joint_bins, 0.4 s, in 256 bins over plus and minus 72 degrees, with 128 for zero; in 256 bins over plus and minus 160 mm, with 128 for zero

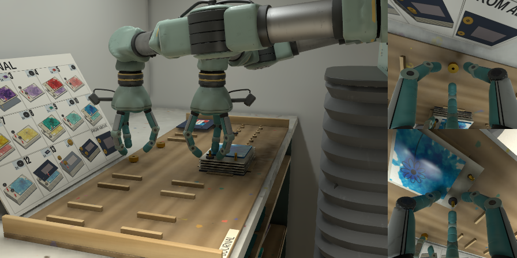R joints 75 5 -82 92 -146 119 134, 454 54 56, 0 0 -100, 0 100 0, 43, tips 0 -33 146, 24 14 146, -25 14 146. L joints 84 1 -92 36 -123 100 -39, 651 56 50, 0 0 -100, 72 -69 0, 48, tips 0 32 147, 27 -16 147, -28 -16 147. Torso joints 339. Base. Camera 201 937 325, 31 -92 -23, -95 -32 0

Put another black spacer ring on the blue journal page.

129 128 129 129 129 129 128 75 128 132 128 128 128 128 128 128 128 128 128 128 128 128 128 128 86 128 128 128 128 128 128 128 128 128 128 128 128 128
